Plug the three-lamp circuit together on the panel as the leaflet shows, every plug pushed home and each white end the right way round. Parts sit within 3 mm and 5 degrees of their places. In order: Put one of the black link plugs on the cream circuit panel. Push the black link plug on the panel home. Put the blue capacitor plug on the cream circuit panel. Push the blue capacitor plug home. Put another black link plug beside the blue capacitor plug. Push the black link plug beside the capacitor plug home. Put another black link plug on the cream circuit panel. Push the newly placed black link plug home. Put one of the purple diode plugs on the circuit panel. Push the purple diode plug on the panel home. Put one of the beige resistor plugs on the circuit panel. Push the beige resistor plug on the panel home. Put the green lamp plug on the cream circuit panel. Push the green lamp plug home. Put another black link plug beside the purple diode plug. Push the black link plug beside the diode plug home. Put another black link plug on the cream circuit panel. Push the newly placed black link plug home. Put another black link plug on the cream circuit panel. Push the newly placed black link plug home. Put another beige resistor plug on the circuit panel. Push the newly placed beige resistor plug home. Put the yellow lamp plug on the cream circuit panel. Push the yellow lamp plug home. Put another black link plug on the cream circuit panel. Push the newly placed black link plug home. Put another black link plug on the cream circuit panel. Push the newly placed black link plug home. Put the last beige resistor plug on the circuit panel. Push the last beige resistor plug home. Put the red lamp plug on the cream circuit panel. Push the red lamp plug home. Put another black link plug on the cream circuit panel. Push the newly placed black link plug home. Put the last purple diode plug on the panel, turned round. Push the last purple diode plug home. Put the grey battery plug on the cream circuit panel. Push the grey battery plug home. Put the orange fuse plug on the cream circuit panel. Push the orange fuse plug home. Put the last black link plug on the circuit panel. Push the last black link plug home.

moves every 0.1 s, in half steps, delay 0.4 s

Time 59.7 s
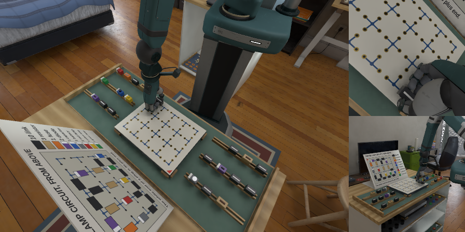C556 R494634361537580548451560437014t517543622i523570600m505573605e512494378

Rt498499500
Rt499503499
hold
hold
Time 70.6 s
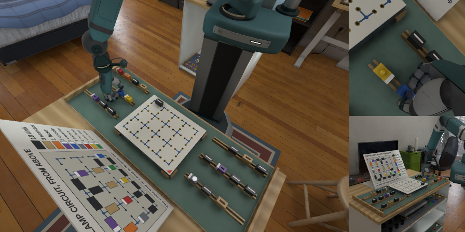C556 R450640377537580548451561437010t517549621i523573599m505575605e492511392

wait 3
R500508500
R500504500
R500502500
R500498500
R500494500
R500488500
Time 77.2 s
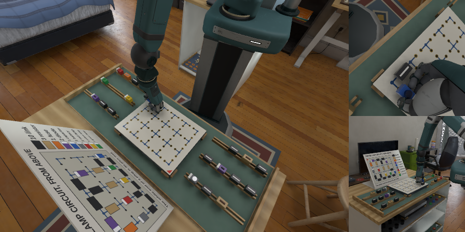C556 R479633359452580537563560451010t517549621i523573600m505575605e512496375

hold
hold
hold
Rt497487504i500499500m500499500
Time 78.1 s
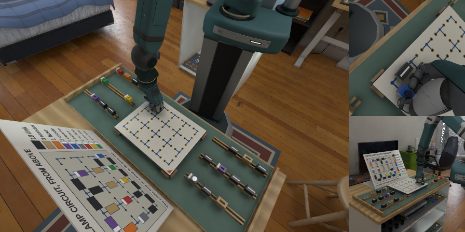C556 R479634359452580537563560451014t516544622i523572599m505575604e512496375

hold
Rt500503499
hold
hold
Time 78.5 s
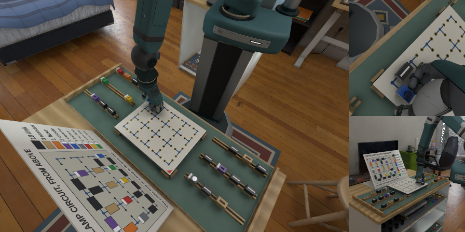C556 R479634359452580537563560451020t515539624i523573599m505576604e512496375

Rt500501500
R500506500
R500498500
R500492500
R500488500
R502486500
R508490497
R513494492
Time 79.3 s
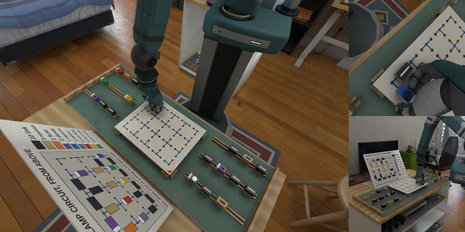C556 R479633359452580537562561451019t515540624i523573599m505576604e513495376

R517500490
R519504490
R515508492
R511508495
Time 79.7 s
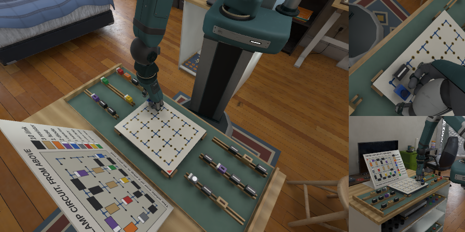C556 R480629359452580537562560451019t515540624i523573599m505576604e515492377

R506510497
R502512500
R500514500
R500516500
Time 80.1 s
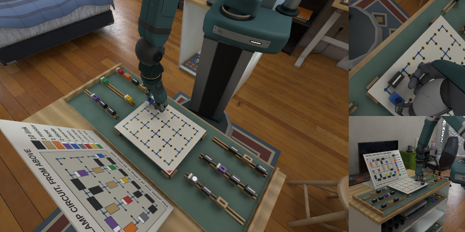C556 R484628357452580537562560451019t515540624i523573599m505576604e517491376

R500518500
R500520502t500501500
R500520502t501504499
R500520500
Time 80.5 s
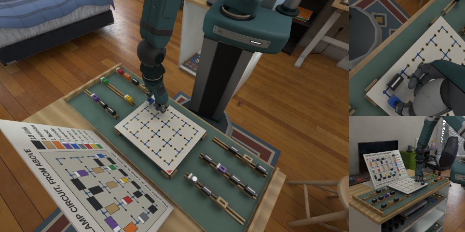C556 R484629357452580537563560451019t515540624i523573599m505576604e517492375

R500520500
R498522502t501506498
R498522502
hold
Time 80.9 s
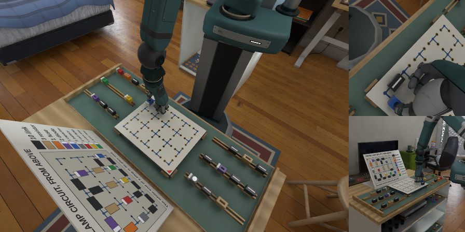C556 R485631357452580537562560451021t515538625i523573599m505576604e516493374

hold
Rt502503499
R498510500
R498502500
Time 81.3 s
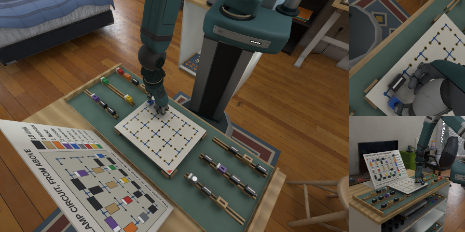C556 R485632357452580537562561451021t515538624i523573599m505576604e515494374

R498492502
R498484502
R500480500t499502500
R500486500t498501500
R498494502t498501500
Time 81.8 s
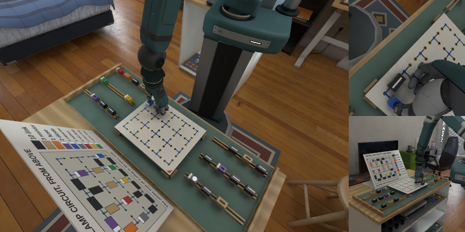C556 R484631357452580537563560451019t517540624i523573599m505576604e516493374

R499500504500504500500
R499504504500506500500
R497508506500508500500
R493508507500512500500
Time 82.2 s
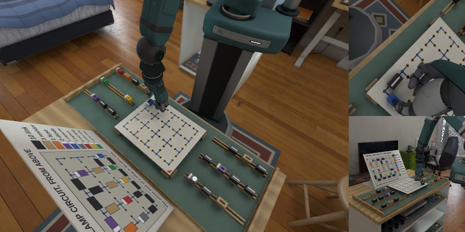C556 R484626357452580537562561451017t515542623i523573599m505576604e518489377

R491508511500516500500
R490508515500520500500
R488508518500524500500
R486508520500526500500
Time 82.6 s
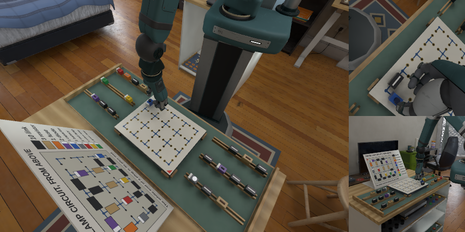C556 R484626358454580539560561447017t515542623i523573599m505576604e517489378

R487508522500528500500
R485508524500530500500
R485508524500532500500
R485508526500532500500
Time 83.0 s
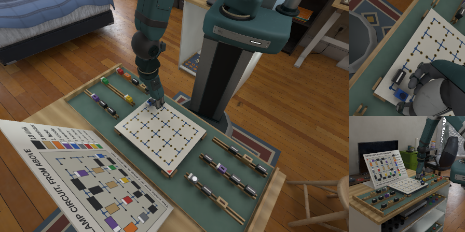C556 R482626362461580546550560438017t515542623i523573599m505576604e515489380

R483508526500532500500
R483510524500532500500
R483510524500532500500
R483508526500532500500
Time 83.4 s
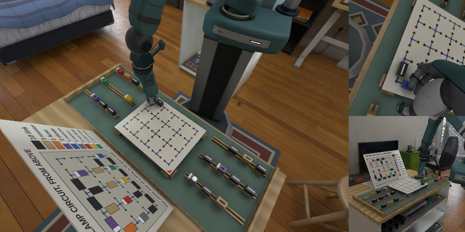C556 R478626368475580555532560427017t515542623i523573599m505576604e512490383

R483508526500532500500
R483508526500532500500
R483508528500532500500
R483508528500532500500
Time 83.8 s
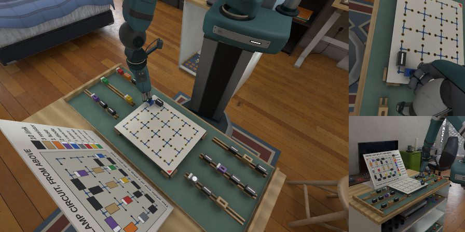C556 R475626374489580559513560421017t515542623i523573599m505576604e509490387

R483506526500532500500
R483506526500532500500
R483508528500532500500
R483508526500532500500
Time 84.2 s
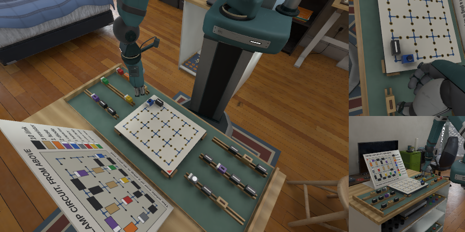C556 R472626380505580560493560421017t515542623i523573599m505576604e506491391

R483508524500530500500
R483508524500528500500
R487508524500526500500
R489508522500524500500
